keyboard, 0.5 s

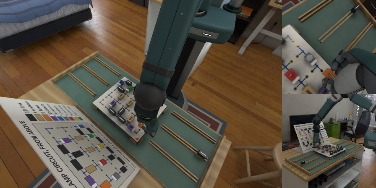R 18 499 212, -49 80 35, 65 60 -47, 11, tips 18 51 120, 23 76 99, 5 78 104. Base. Camera 599, 4 83 56, 100 -5 0

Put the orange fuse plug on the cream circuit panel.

> a1 f24 s1 x11
